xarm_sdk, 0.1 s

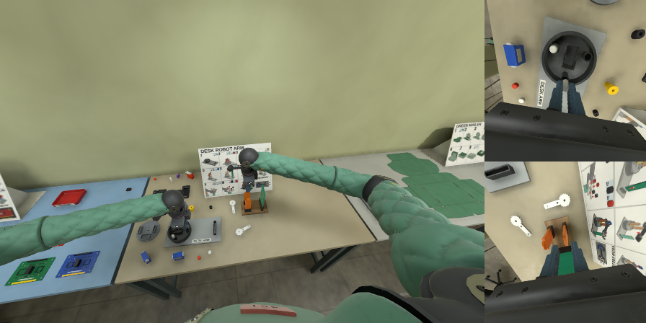R 653 -109 164, 0 0 -100, 100 -4 0, 24. L 536 213 81, 0 0 -100, 100 -4 0, 11. Base. Camera 146 -10 843, 72 -10 -69, -14 -99 0
right.set_servo_cartesian([652.6, -109.5, 164.4, -180.0, 0.1, 88.0])
right.set_gripper_position(182)
left.set_servo_cartesian([535.9, 212.8, 80.8, 179.9, 0.1, 88.0])
left.set_gripper_position(82)
base.move(0.0, 0.0, 0.0)

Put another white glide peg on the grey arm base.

right.set_servo_cartesian([652.7, -109.7, 164.4, -180.0, 0.0, 88.0])
left.set_servo_cartesian([535.8, 212.7, 77.4, 179.9, 0.0, 88.0])
left.set_gripper_position(0)
base.move(0.0, 0.1, 0.0)
